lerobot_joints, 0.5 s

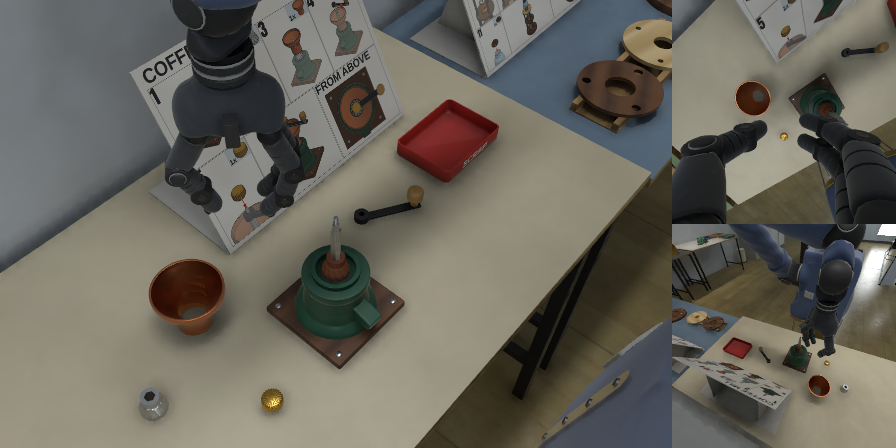R joints 136 12 -104 112 -67 39 -41, 573 114 254, 1 1 -100, -59 -81 -1, 41, tips 0 -34 177, 15 29 178, -15 30 178. Torso joints 494. Camera 103 434 873, 45 -46 -77, -71 -70 0
{"j1.pos": 136.0, "j2.pos": 11.7, "j3.pos": -104.3, "j4.pos": 112.2, "j5.pos": -67.3, "j6.pos": 38.9, "j7.pos": -40.7, "grip.pos": 27, "thumb_x.pos": 0.0, "thumb_y.pos": -33.7, "thumb_z.pos": 176.7, "index_x.pos": 15.2, "index_y.pos": 29.2, "index_z.pos": 178.2, "middle_x.pos": -15.2, "middle_y.pos": 29.6, "middle_z.pos": 178.0, "t1.pos": 494.0}

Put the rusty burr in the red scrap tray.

{"j1.pos": 137.3, "j2.pos": 19.7, "j3.pos": -101.7, "j4.pos": 124.0, "j5.pos": -67.6, "j6.pos": 38.9, "j7.pos": -31.2, "grip.pos": 24, "thumb_x.pos": 0.0, "thumb_y.pos": -30.0, "thumb_z.pos": 176.5, "index_x.pos": 15.2, "index_y.pos": 28.6, "index_z.pos": 178.0, "middle_x.pos": -15.2, "middle_y.pos": 28.6, "middle_z.pos": 177.8, "t1.pos": 493.3}
